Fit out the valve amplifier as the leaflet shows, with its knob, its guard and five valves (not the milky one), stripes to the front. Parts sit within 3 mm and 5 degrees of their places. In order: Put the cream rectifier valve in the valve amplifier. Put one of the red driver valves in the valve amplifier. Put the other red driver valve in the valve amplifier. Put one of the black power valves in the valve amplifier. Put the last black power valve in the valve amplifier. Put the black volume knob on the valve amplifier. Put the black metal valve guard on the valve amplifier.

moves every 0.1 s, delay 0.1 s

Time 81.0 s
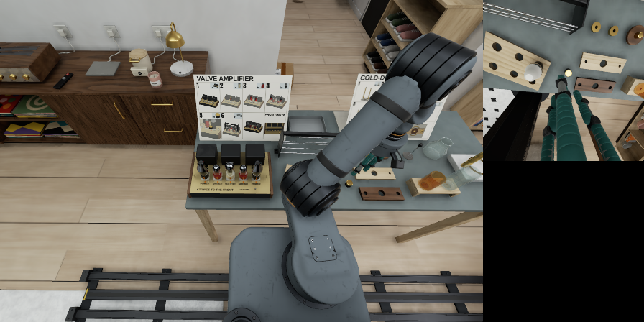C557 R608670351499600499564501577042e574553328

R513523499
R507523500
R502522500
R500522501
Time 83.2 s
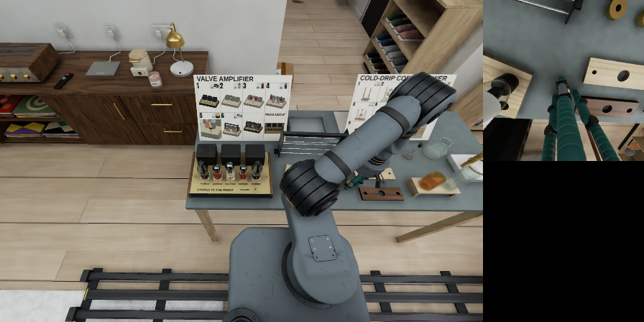C557 R614703351500600500564500577035e591576337

hold
hold
hold
R500500500500499500492
hold
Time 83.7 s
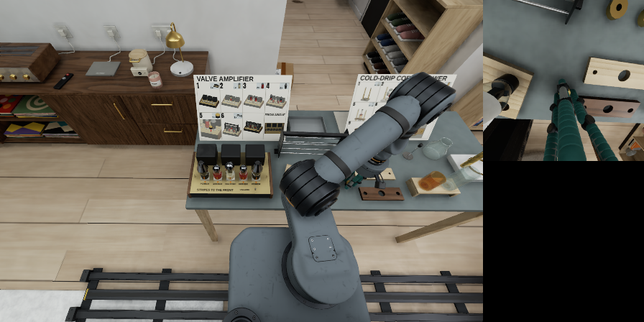C557 R614703351500600500564500577026e591576337

hold
hold
hold
R500500500500501500504
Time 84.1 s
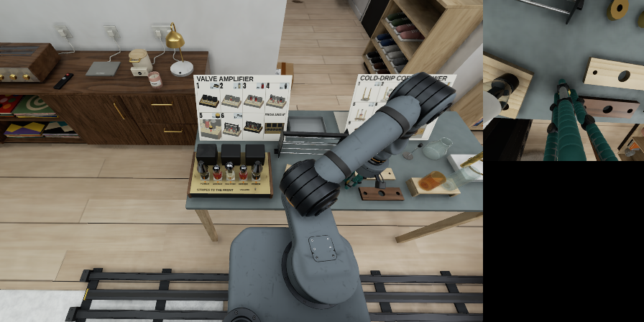C557 R614703351500600500563500577025e591576337

hold
hold
hold
hold
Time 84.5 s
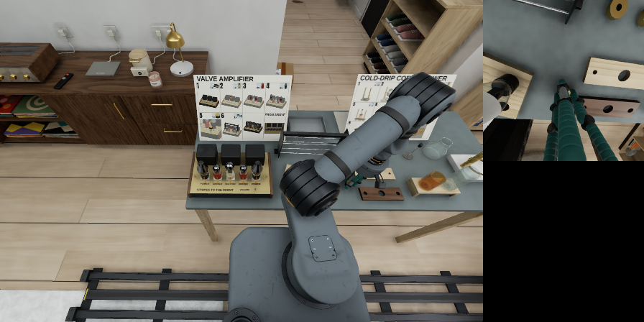C557 R614703351500600500564500577025e591576337

hold
hold
hold
R500496500
R500490500
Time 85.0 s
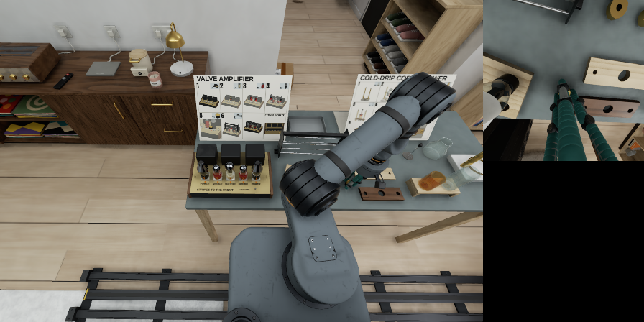C557 R614703351500600500564500577025e591576337

R500483500
R499477500
R498471500500499500500
R497465499500498501500
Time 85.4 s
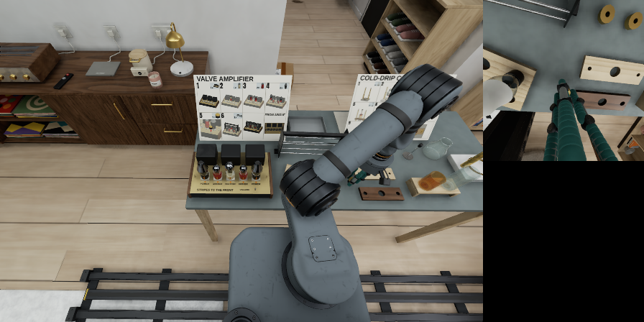C557 R614694351500600500564500577025e588571335

R491458496500496501500
R485455494500495501500
R479462493499494500500
R474473492499492501500
